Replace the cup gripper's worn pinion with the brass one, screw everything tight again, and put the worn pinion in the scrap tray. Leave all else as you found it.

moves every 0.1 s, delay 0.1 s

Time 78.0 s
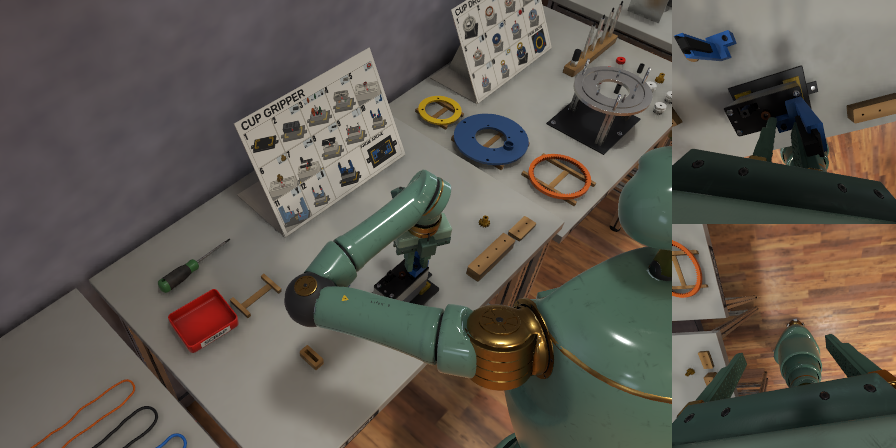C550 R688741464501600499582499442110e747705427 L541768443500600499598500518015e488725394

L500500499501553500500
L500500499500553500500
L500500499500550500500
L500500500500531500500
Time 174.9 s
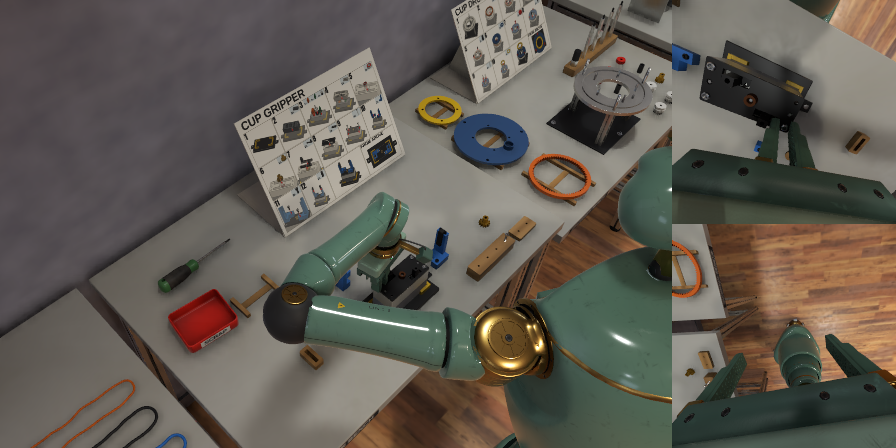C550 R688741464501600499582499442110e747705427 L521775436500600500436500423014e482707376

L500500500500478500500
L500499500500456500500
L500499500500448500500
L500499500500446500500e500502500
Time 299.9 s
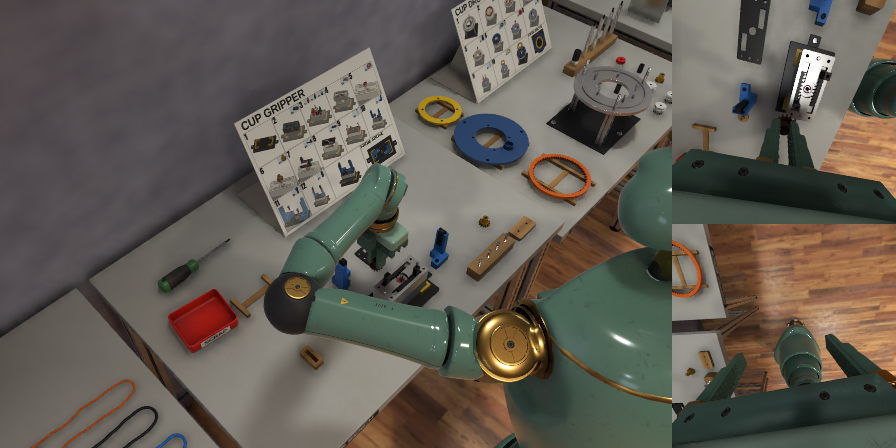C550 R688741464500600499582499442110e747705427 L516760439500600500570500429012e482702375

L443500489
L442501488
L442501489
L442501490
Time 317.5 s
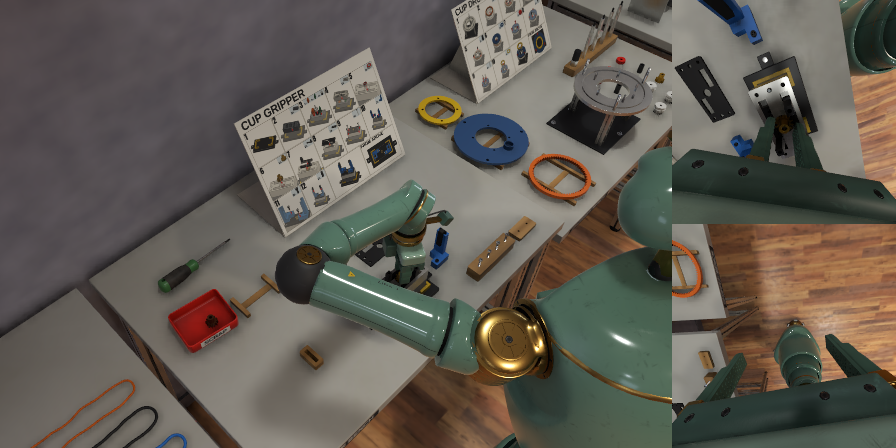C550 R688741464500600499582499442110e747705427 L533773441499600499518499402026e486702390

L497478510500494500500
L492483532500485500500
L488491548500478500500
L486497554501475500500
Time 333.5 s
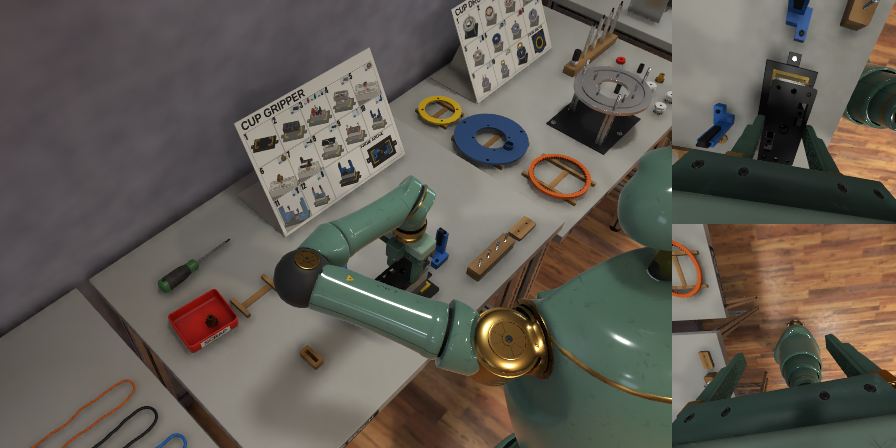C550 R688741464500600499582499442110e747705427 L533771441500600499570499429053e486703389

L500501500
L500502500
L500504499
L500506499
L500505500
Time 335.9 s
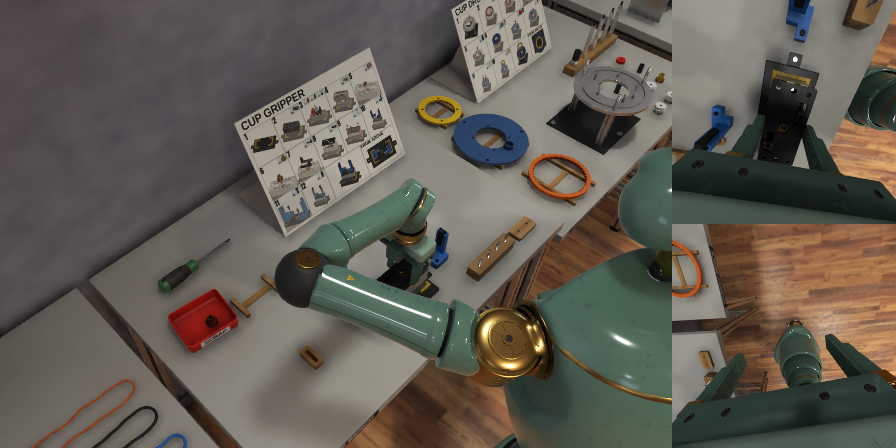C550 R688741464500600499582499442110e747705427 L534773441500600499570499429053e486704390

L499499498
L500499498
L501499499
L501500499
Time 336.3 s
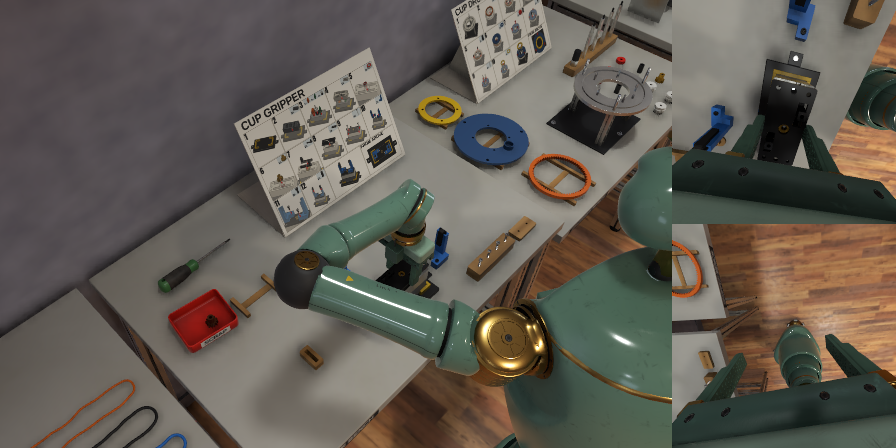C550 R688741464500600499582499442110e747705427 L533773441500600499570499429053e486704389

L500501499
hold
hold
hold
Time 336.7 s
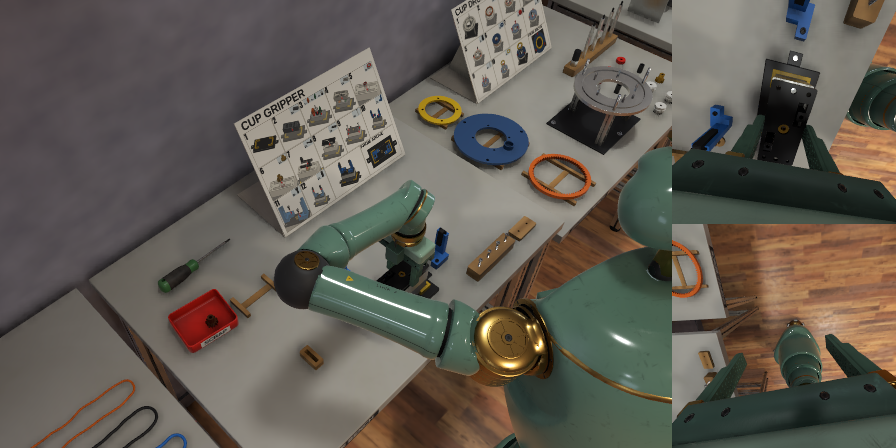C550 R688741464500600499582499442110e747705427 L533774441500600499570499429053e486704389

L501502500
L501504500
L500505500
L500505500
hold
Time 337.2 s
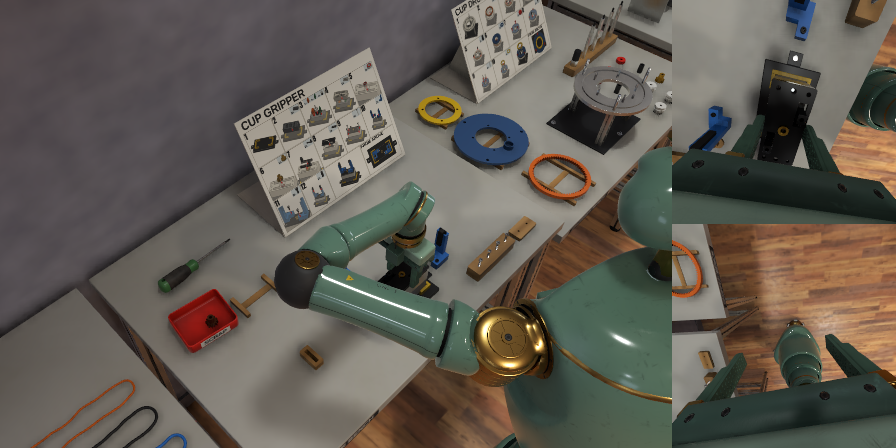C550 R688741464500600499582499442110e747705427 L533775441500600499570499429053e486705390

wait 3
L500501500
hold
L500501499500500500514
L500501499500500500513
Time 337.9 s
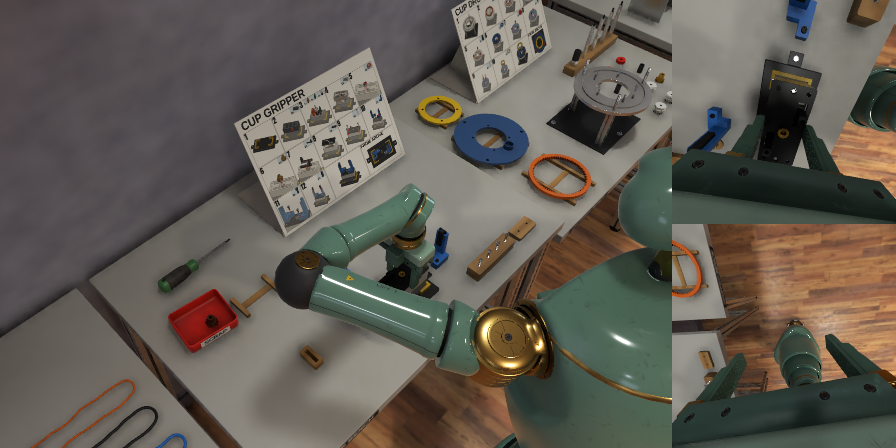C550 R688741464500600499582499442110e747705427 L534776441500600500570500429058e486705390

L500500500
hold
hold
hold
L500494500
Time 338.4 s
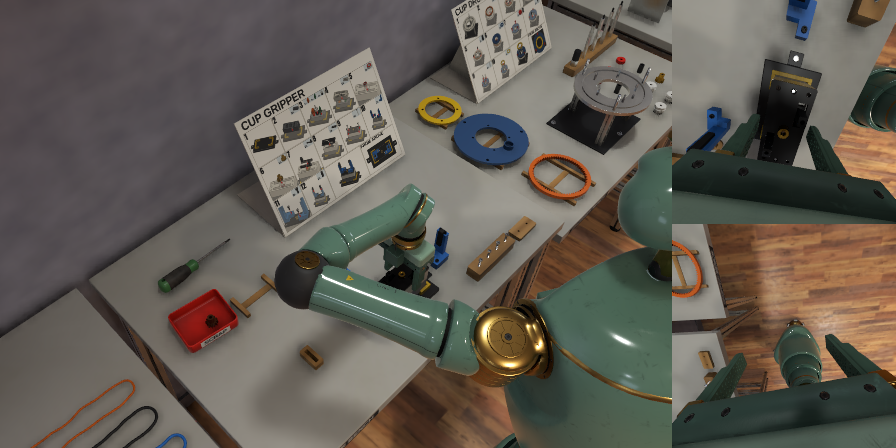C550 R688741464500600499582499442110e747705427 L534776441500600499570499429066e486705390

L500488500
L500481499
L503476500500497500500
L516476506500483500500
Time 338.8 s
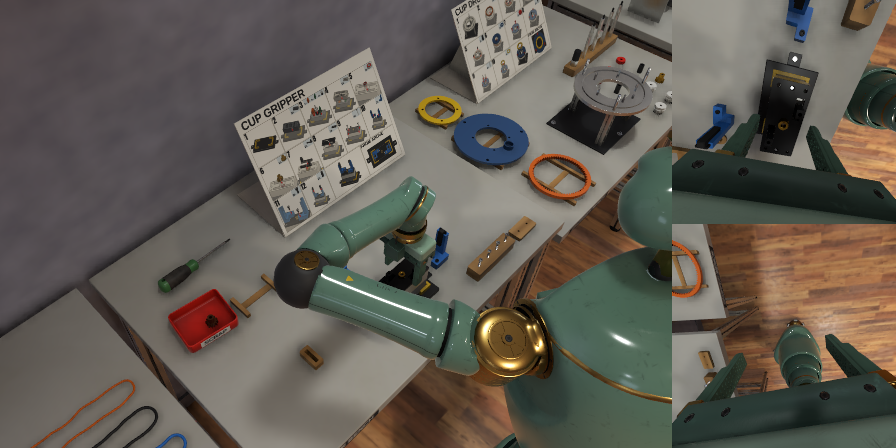C550 R688741464500600499582499442110e747705427 L534770441500600500571500429066e486703389

L530481511499468500500e513487528
L538491515499458501500e517494537
L543499516500452501460e520503541
L545503516501449500460e525506542
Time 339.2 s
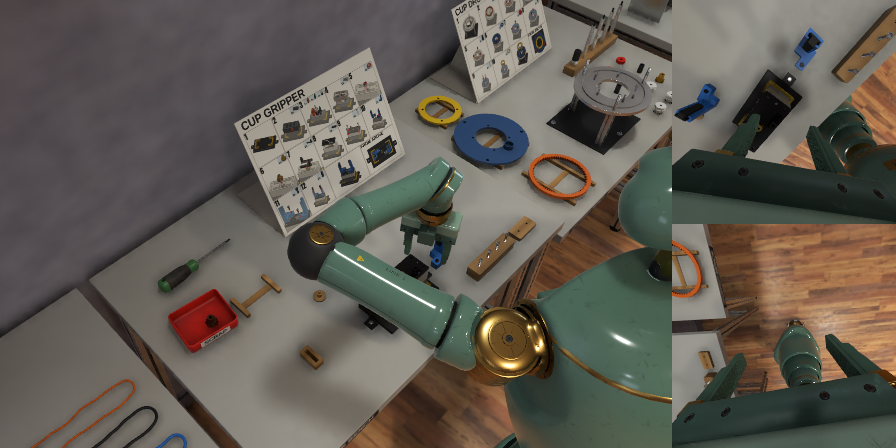C550 R688741464501600499582499442110e747705427 L548764446500600499597500474066e491699400

L547503517501448500460e527510541
L547503517501449500482e531512540
L545505517501451500500e532513536
L538511515501459499500
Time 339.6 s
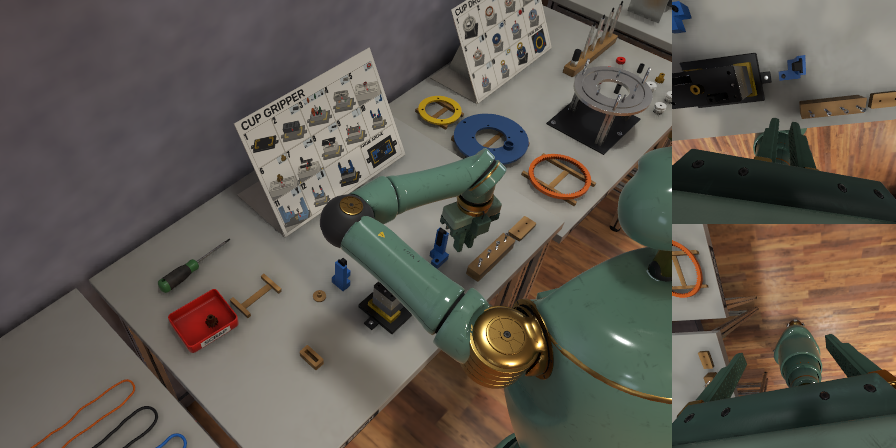C550 R688741464501600499582499442110e747705427 L569765454499600499587501550016e503703418

L529519512501468499500
L517525507501480500500
L509527502500490500500
L503523500
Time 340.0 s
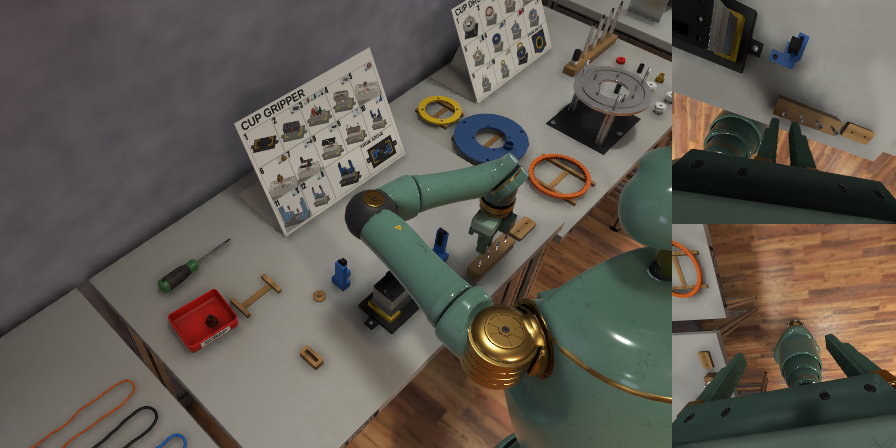C550 R688741464501600499582499442110e747704427 L580774459499600499559501581016e514711428

L500516500
L499508500
hold
hold
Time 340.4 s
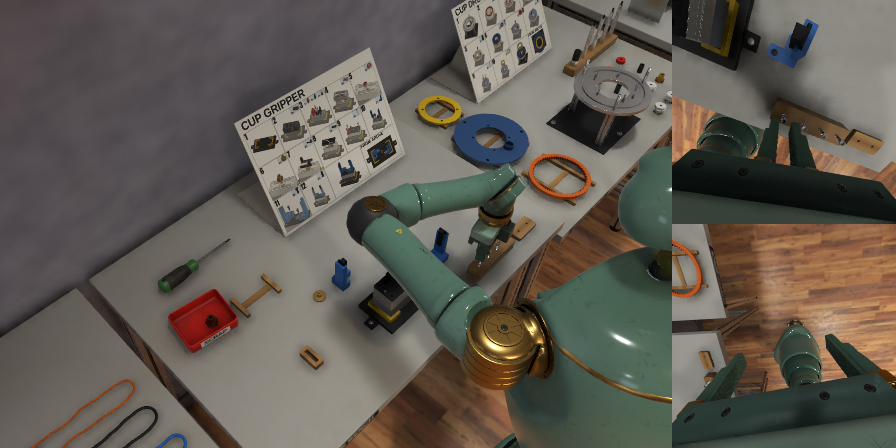C550 R688741464500600499582499442110e747705427 L580780459500600499558501582016e515715429

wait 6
L500502499
L500504500
L499507500
L499509500
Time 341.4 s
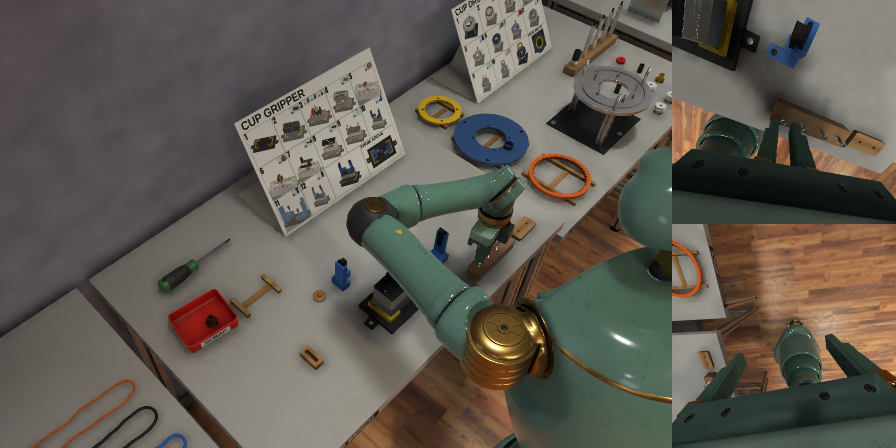C550 R688741464500600499582499442110e747705427 L580781459500600499558501582016e515716429

L500508499
L500505499
hold
hold
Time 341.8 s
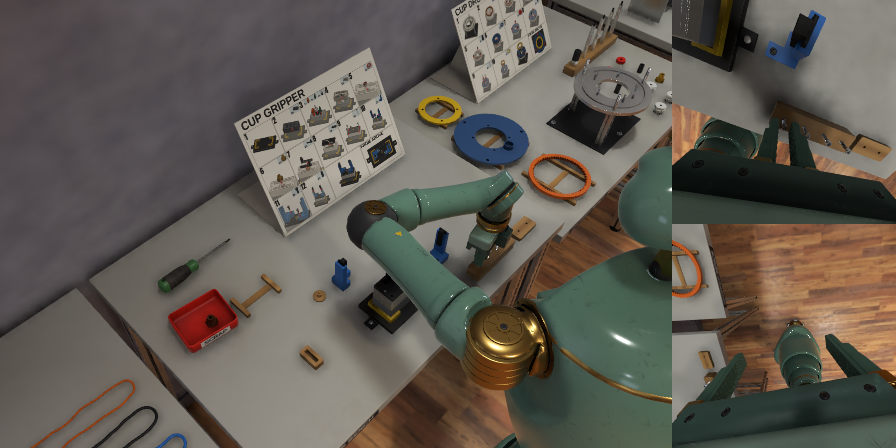C550 R688741464500600499582499442110e747705427 L580784459500600499558501582016e515718429

L500500500501500500485
hold
L500500499
hold
hold
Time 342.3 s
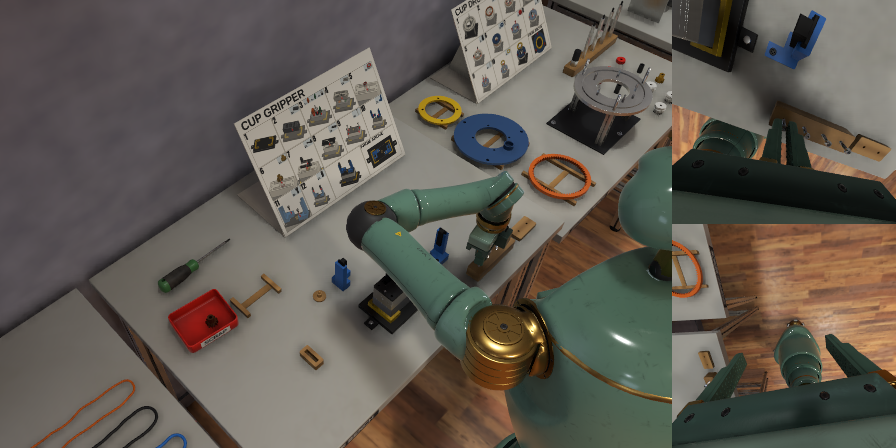C550 R688741464500600499582499442110e747705427 L580784459500600500558500582008e515718428

hold
L500494499
L500486499
L500473500
L500461499499499500500
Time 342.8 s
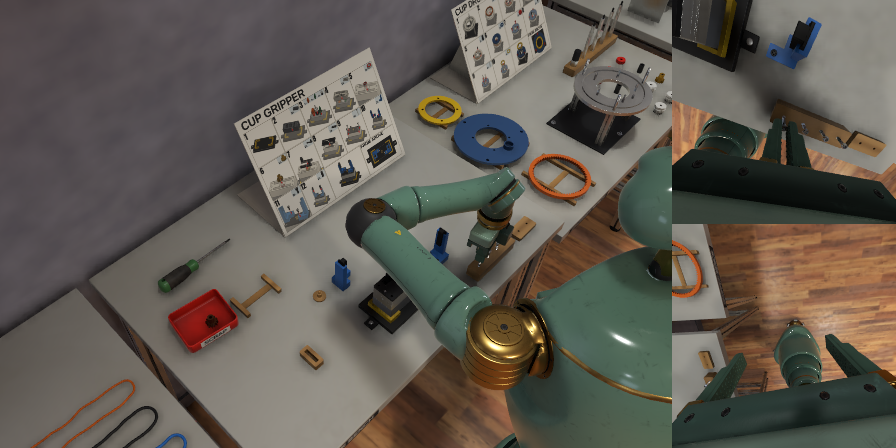C550 R688741464500600499582499442110e747705427 L580780459500600500558500582008e514717428

L499455499
L497453498500497500500
L488461495500491500500
L477471492500483500500
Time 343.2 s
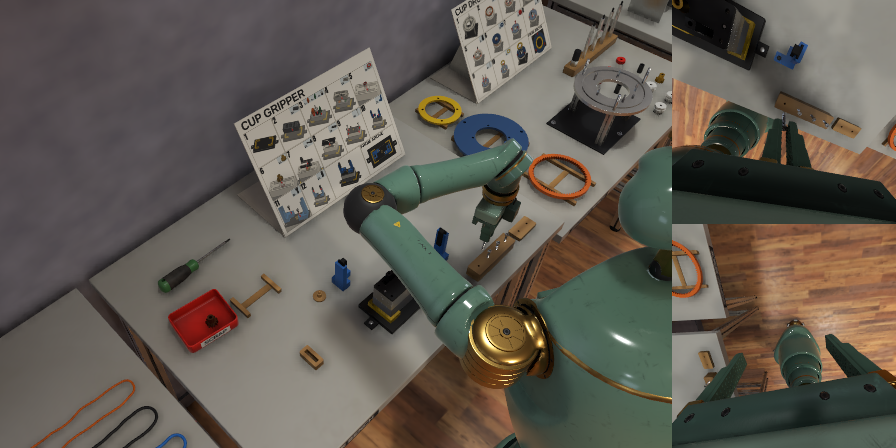C550 R688741464500600499582499442110e747705427 L579761458500600501554500584008e513706427

L463483487499473500500
L451492482499464500500
L439499479500455500500
L436503478500452500500
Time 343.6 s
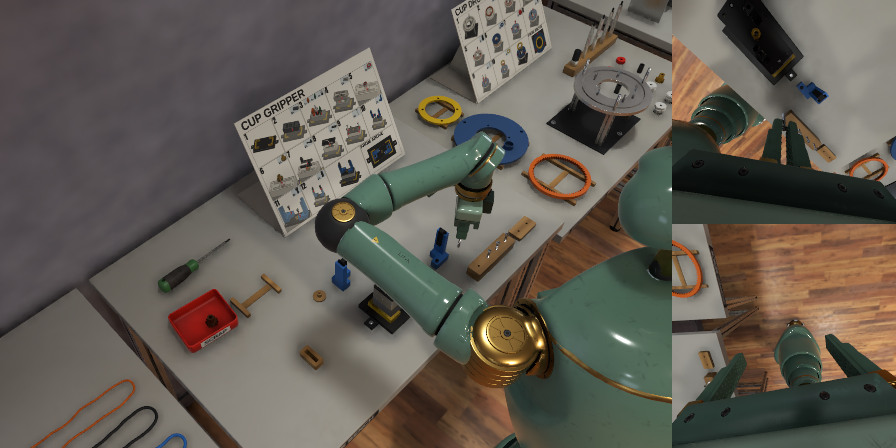C550 R688741464500600499582499442110e747705427 L560754452501600500510500599008e501703416

L460508485499470500500
L486512494499489501500
L500513500
L501511500
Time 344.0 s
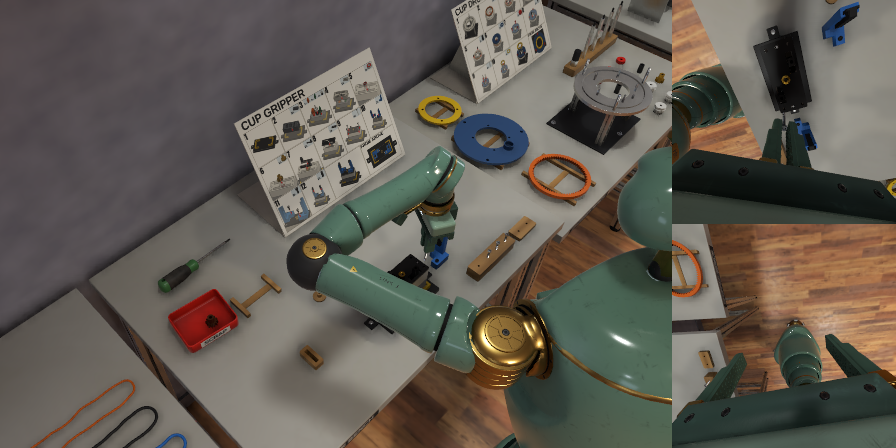C550 R688741464500600499582499442110e747705427 L546758448501600500474500596008e490707401

L499506499
hold
hold
L501500500
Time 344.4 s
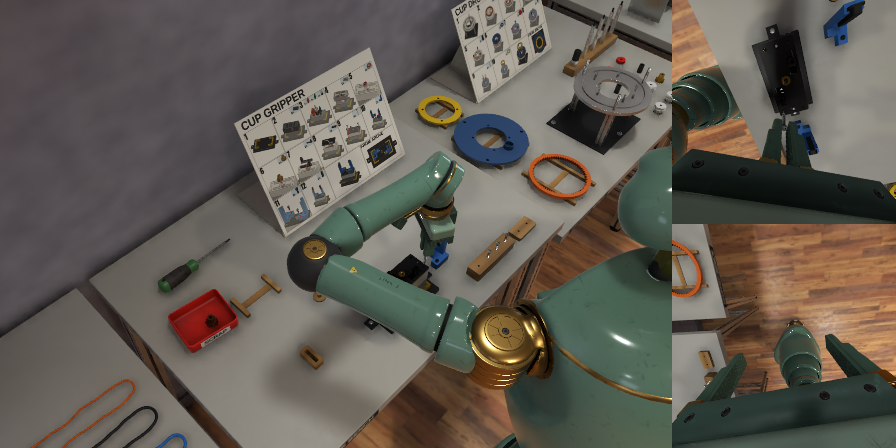C550 R687741464501600499582499442110e747705427 L546760448500600500474500596008e490709401

hold
hold
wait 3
L500502500
L500505500501500499500
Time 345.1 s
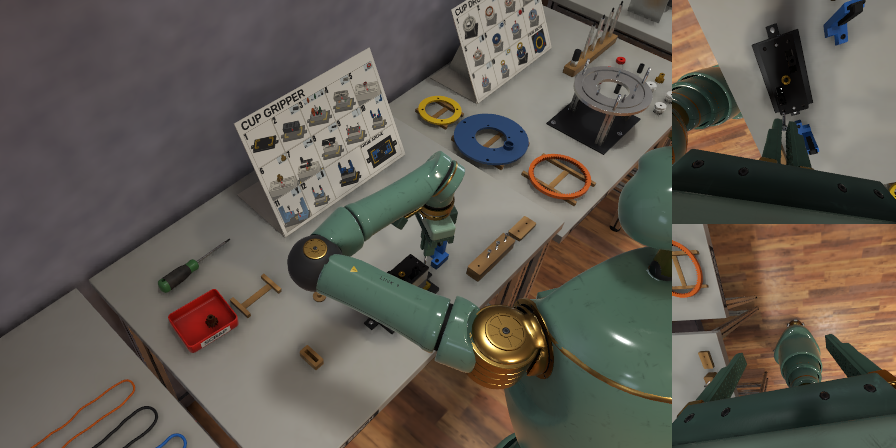C550 R688741464500600499582499442110e747705427 L546760448500600500474500596008e490709401

L500508500
L500509499500500499500
L500508499500500499500
L499505500
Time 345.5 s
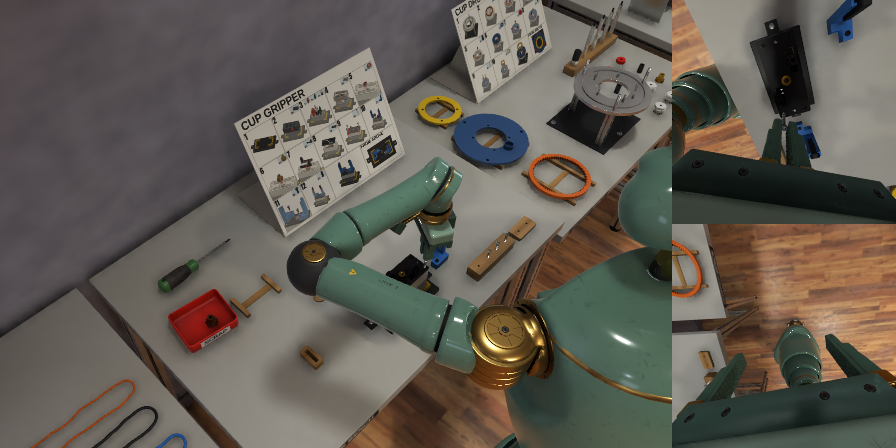C550 R688741464500600499582499442110e747705427 L546764448502600501474500597008e490711400

L499502500
hold
hold
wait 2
L500504500
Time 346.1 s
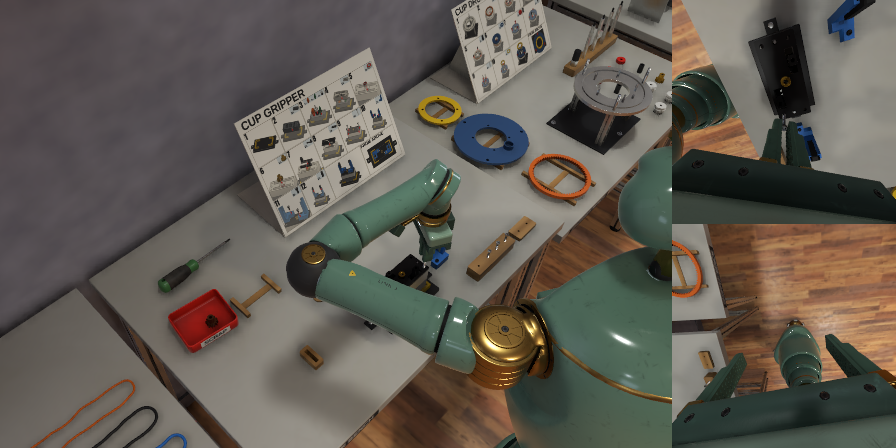C550 R688741464500600499582499442110e747705427 L546765448502600501474500597008e489712400

L500508500
L500512499
L500515499
L499516499
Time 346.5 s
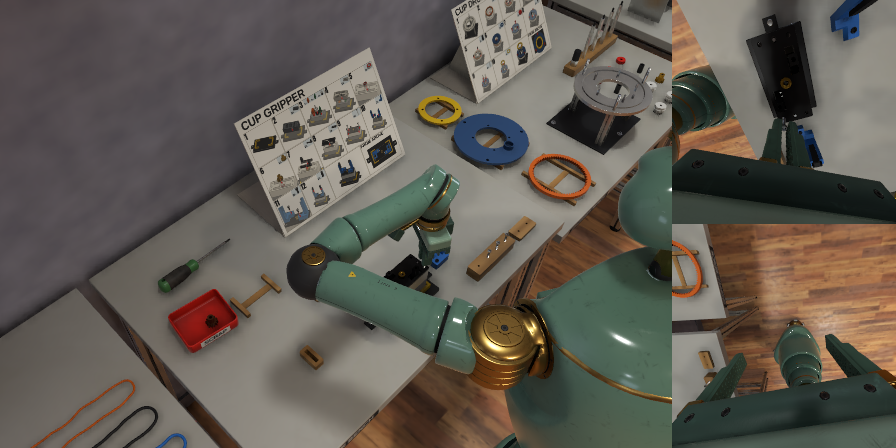C550 R688741464500600499582499442110e747705427 L546770448502600501474500597008e489713400

L499513499
L500509499
L500505500
hold
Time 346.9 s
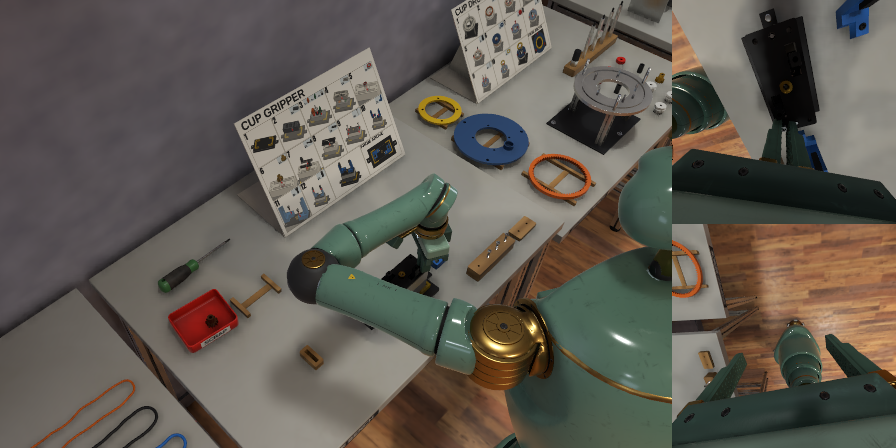C550 R688741464500600499582499442110e747705427 L546774448502600501474500597008e489716400

hold
hold
L500503500501523500500e500493501
L500503500501546501500
L500503499501553501500
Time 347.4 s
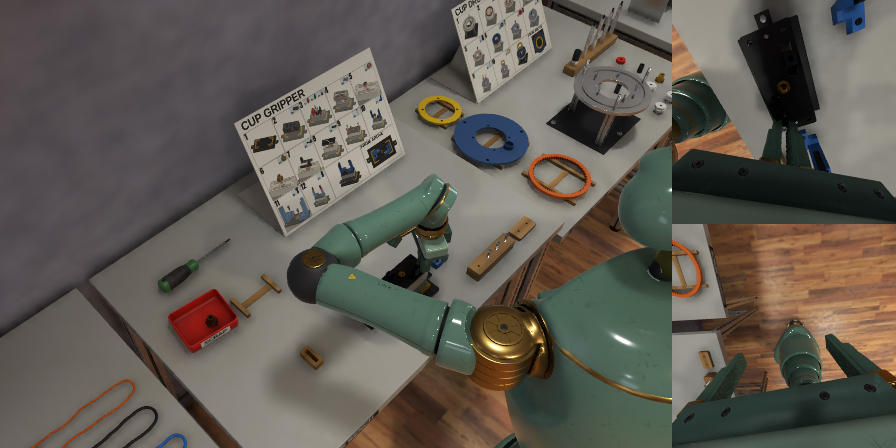C550 R688741464500600499582499442110e747705427 L546774448502600501488499599008e489715400

L500502499501554501500
L500502499501555501500
L500502499500554501500
L500502498500554501500
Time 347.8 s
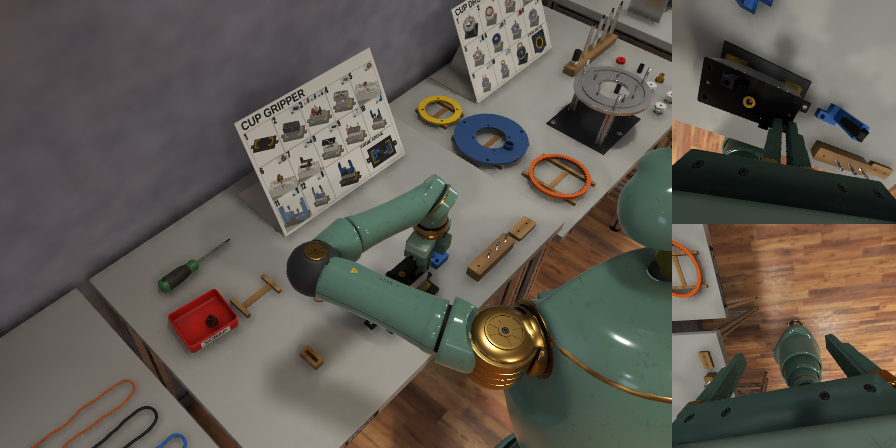C550 R688741464500600499582499442110e747705427 L546774447502600502565498576008e489711400

L500502498501554501500
L500502498501554501500e502490501
L500502498500555501500
L500502498500555501500
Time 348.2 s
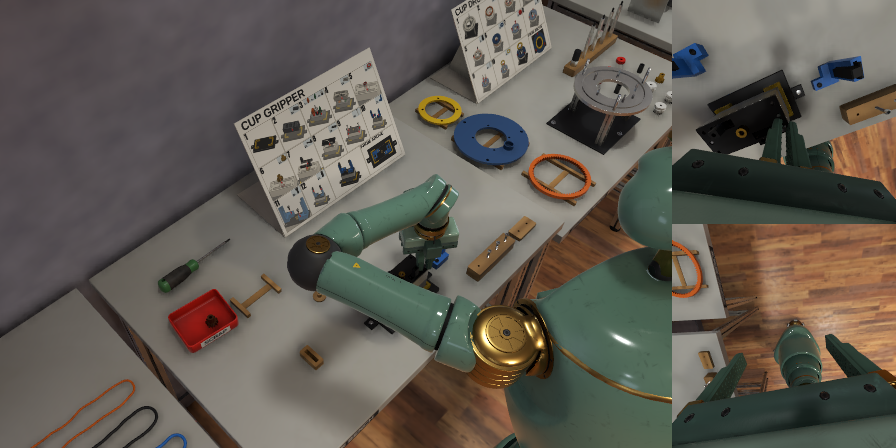C550 R688741464500600499582499442110e747705427 L546775447501600502600499504008e490707401

L500502498500554501500
L499502498500554501500
L499503498500554501500
L499503498500554501500
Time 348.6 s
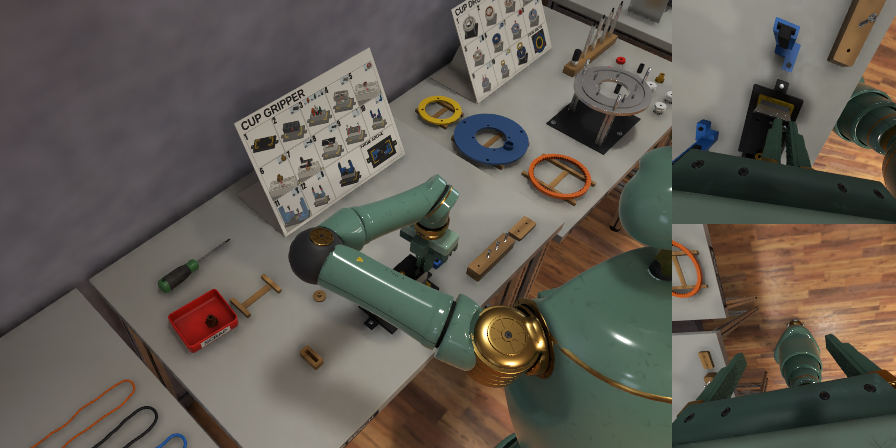C550 R688741464500600499582499442110e747704427 L546775447501600502570500428008e491704401

L498502498500554501500e502489501
L498502499500554501500
L498502499500554501500
L498502499501554501500
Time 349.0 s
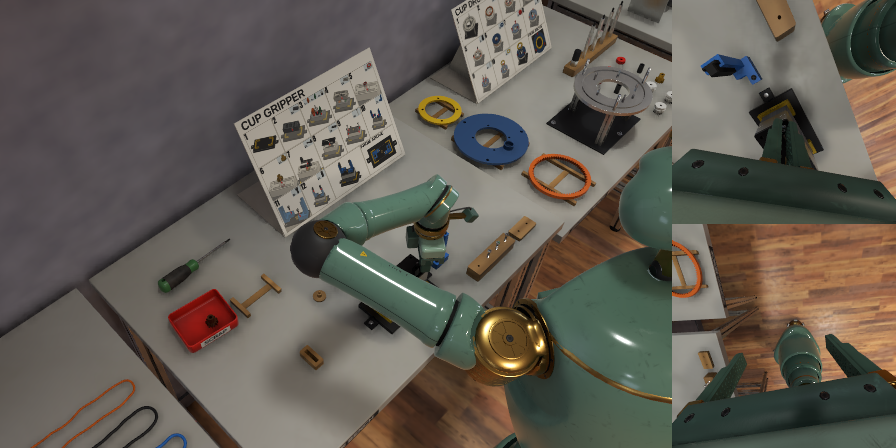C550 R688741464500600499582499442110e747705427 L545775447502600502495502400008e492700402

L498502499501555501500
L498502499501554501500
L498502500501550501500
L499502500500531501500
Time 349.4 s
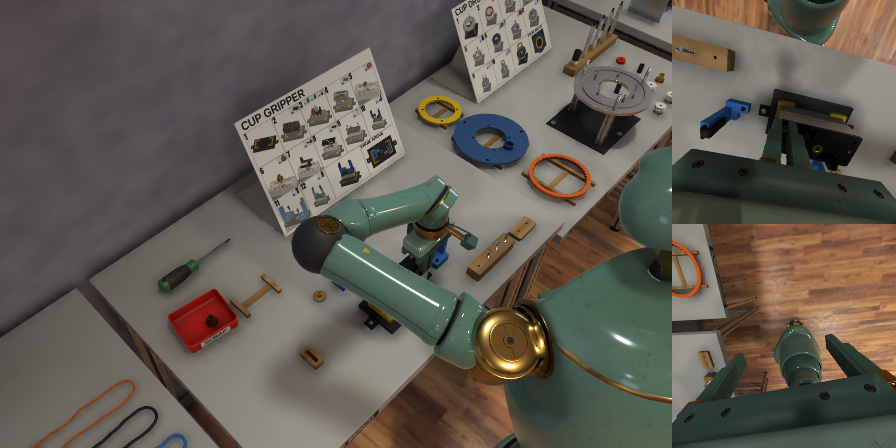C550 R688741464500600499582499442110e747705427 L545775447502600502422503437008e492697402

L499502500500511501500
hold
hold
L499502500499500501514
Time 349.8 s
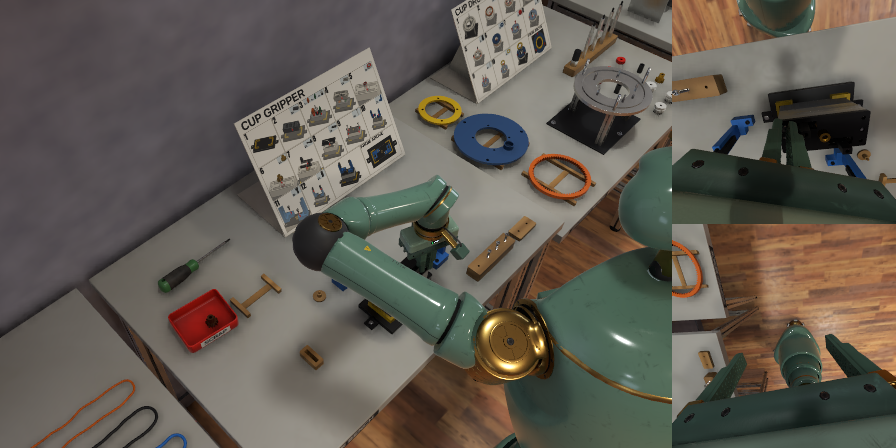C550 R688741464500600499582499442110e747705427 L545775448502600502408503461008e493696402

L499501501499500502506
hold
hold
hold
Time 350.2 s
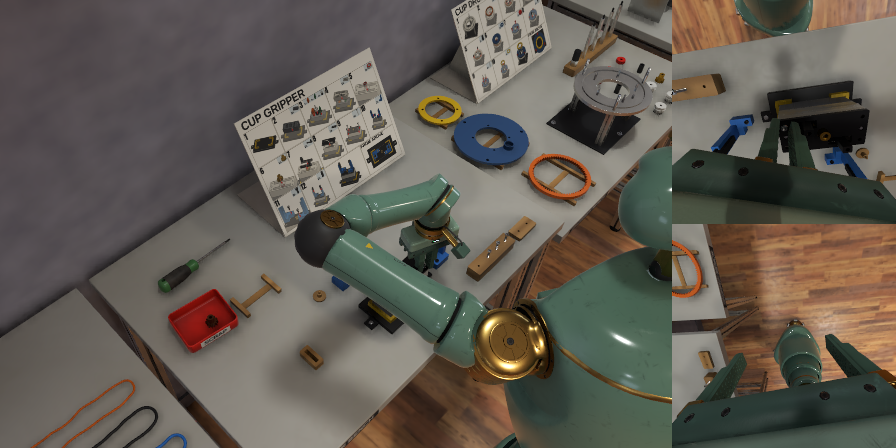C550 R688741464500600499582499442110e747705427 L545775448500600501408501461014e493696403

hold
hold
L500501499500477500500
L500501499500454500500e499504500
L500501499500447500500
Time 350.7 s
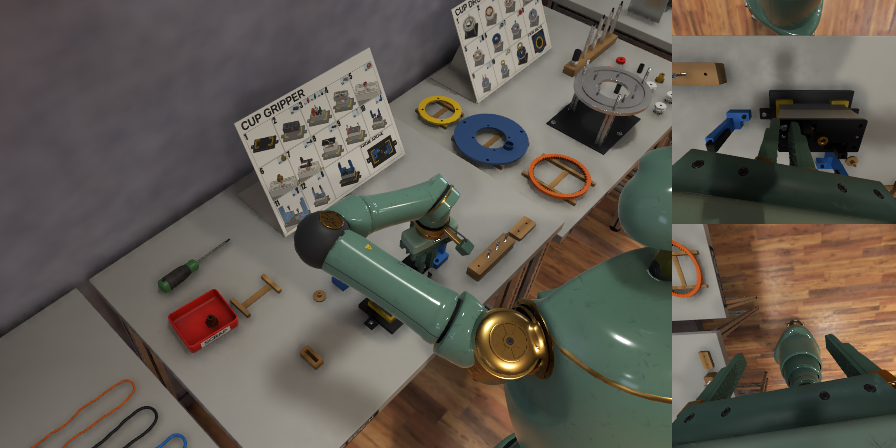C550 R688741464500600499582499442110e747705427 L545775448500600501421500439014e493696403

L501501500500446500500
L501501500500446499500
L500501500500446499500
L499501500500446500500
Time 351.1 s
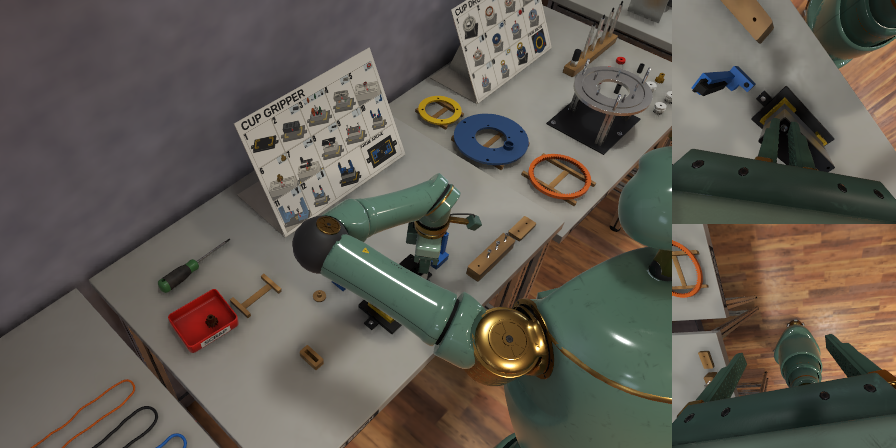C550 R688741464500600499582499442110e747705427 L545775447500600500490500400014e492699403

L500501500500445500500
L500501499500446500500
L500500499500447500500e499505499
L500500499500446500500
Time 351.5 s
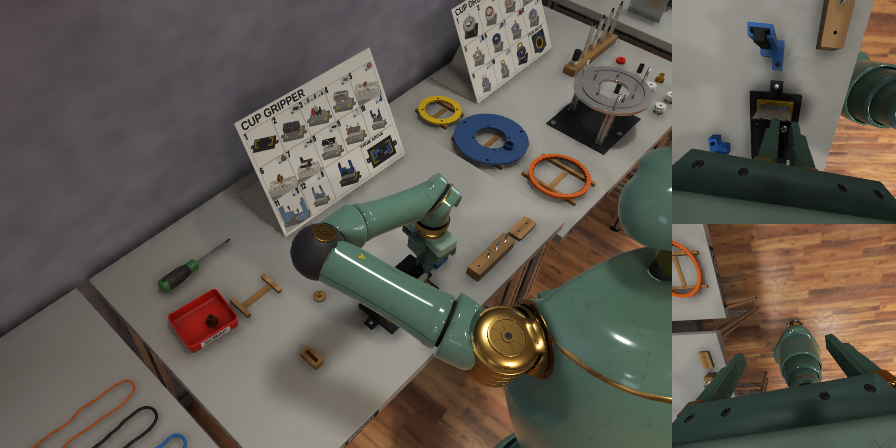C550 R688741464500600499582499442110e747705427 L546775447500600500567500426014e491703402

L500500500500445500500
L500500500500446500500
L500500500500447500500
L500500499500446500500
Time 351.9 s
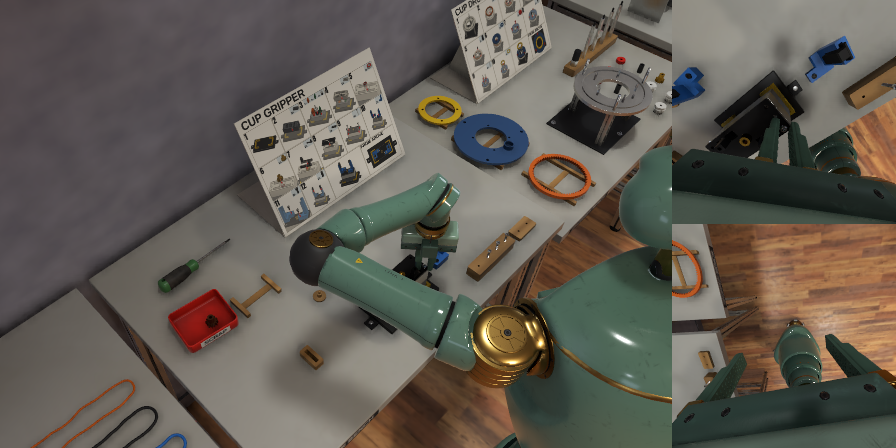C550 R688741464500600499582499442110e747704426 L546775447500600500600500500014e491706402

L499500499500446500500
L500500499500446500500e499506500
L500500499500447500500
L500500499500446500500
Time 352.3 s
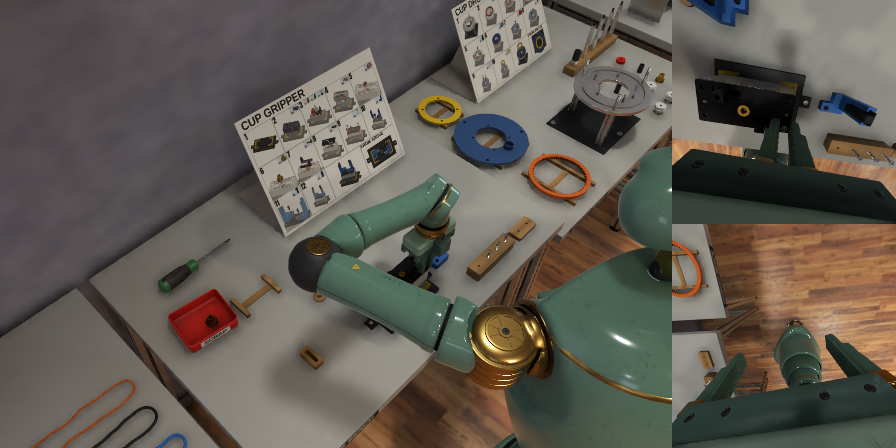C550 R688741464500600499582499442110e747705427 L546775447500600500567500574014e490710401

L501500500500446500500
L501500500500446500500
L500500500500450500500
L500500500500470500500
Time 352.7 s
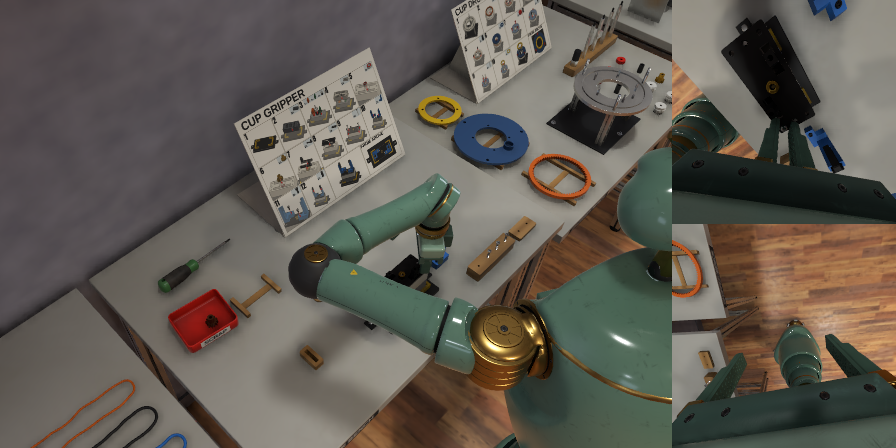C550 R688741464500600499582499442110e747705427 L546775448500600500492500600014e490715401

L500500500500493500486
L500500499500522500500
L500500499500544500500e500489500
L500500500500553500500
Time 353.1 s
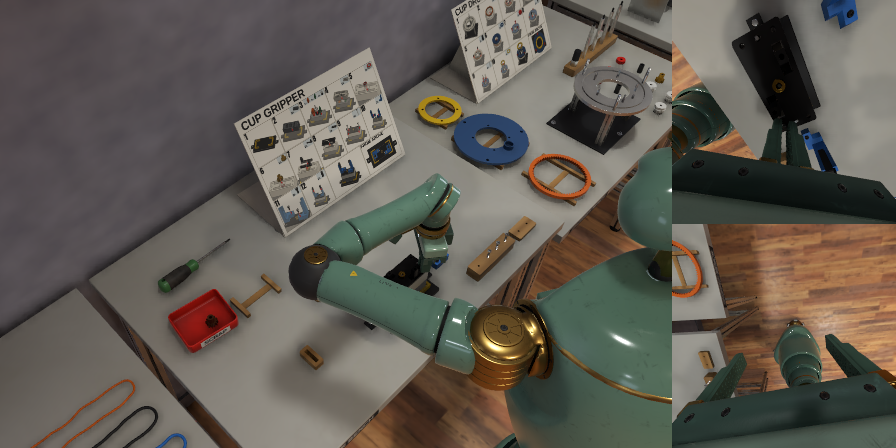C550 R688741464500600499582499442110e747705427 L546775448500600500498500600008e490716401

L500500500500554500500
L500501500500554500500
L500501500500554500500
L500501500500553500500
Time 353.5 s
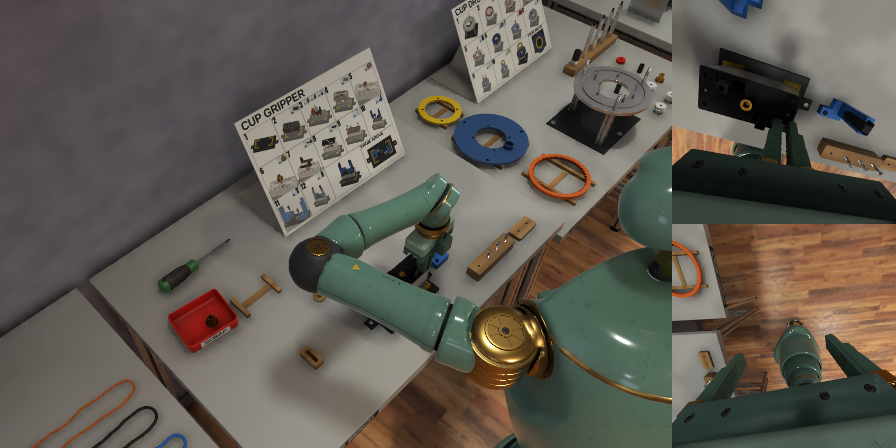C550 R688741464500600499582499442110e747705427 L546775447500600500572500569008e490711402

L500501500500554500500
L500501500500554500500e501489501
L500501500500555500500
L500501500500553500500
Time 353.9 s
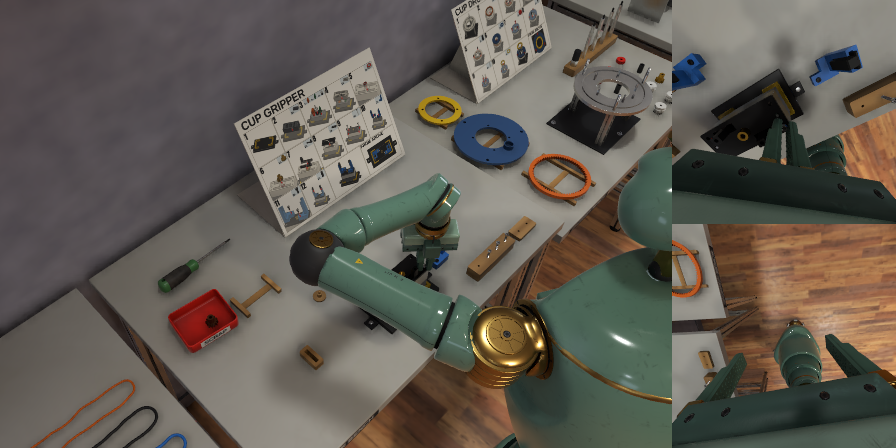C550 R688741464501600499582499442110e747705427 L546775447499600500600501493008e491707402

L500500500500554500500
L500500500500554500500
L500500500500553500500
L500500500500554500500
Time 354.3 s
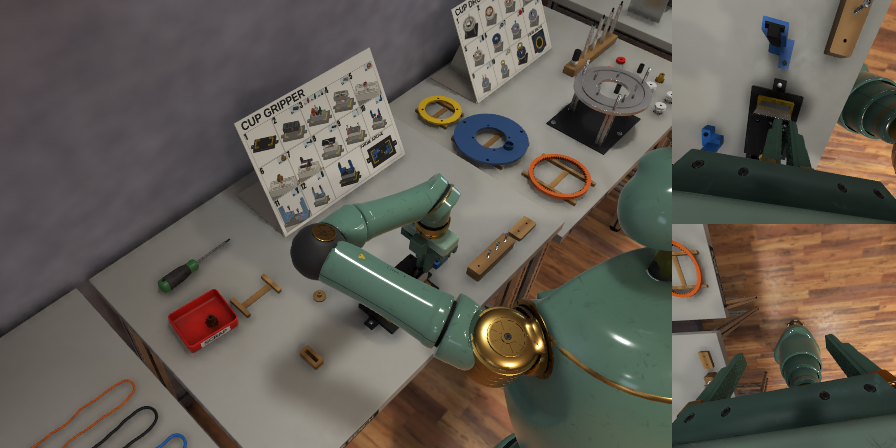C550 R688741464500600499582499442110e747705427 L545775447499600500562500422008e492703403

L500500500500554500500e501491500
L500500500500554500500
L500501499500554500500
L500501500500554500500
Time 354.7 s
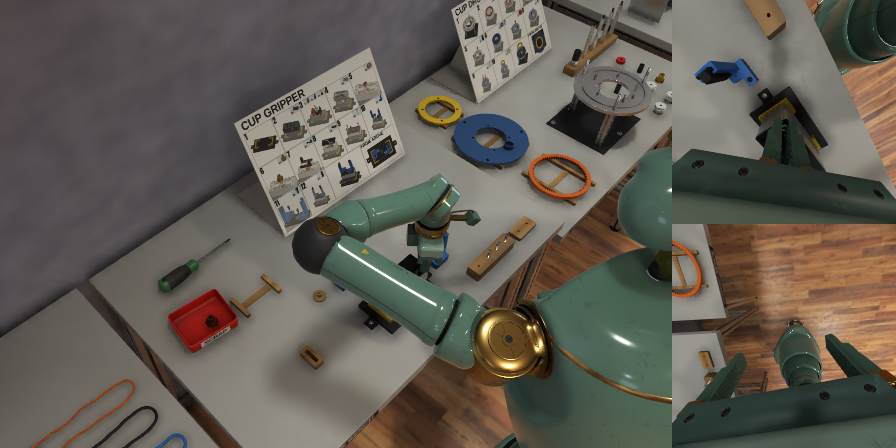C550 R688741464500600499582499442110e747705427 L545775447500600500484500401008e492700403

L500501500500553500500e503489502
L500501500500554500500
L500501500500551500500
L500500500500531500500
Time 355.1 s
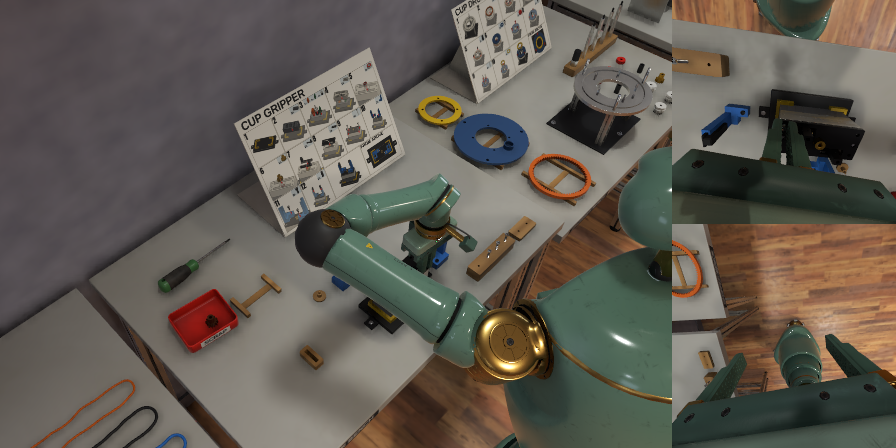C550 R688741464500600499582499442110e747705427 L545775448500600500417500445008e494696403

hold
hold
hold
L500501500500477500514
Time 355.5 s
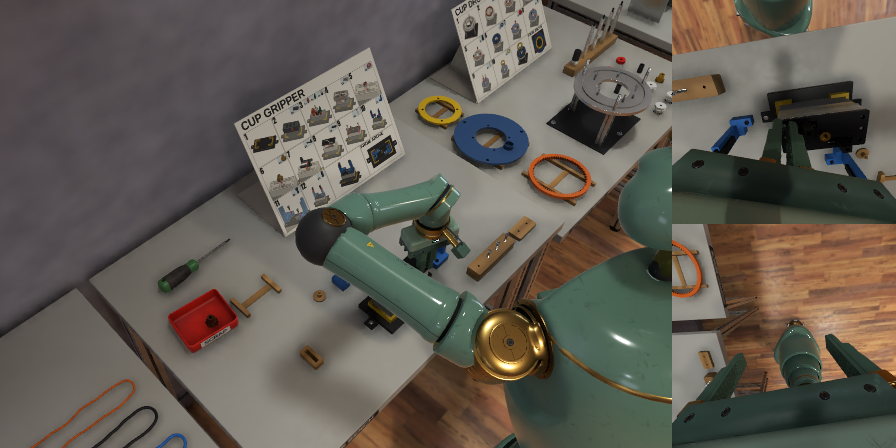C550 R688741464501600499582499442110e747705427 L545775448500600500408500461008e494695403

L500501500500454500506
L499501500500447500500
L500501500500446500500
L500501499500446500500
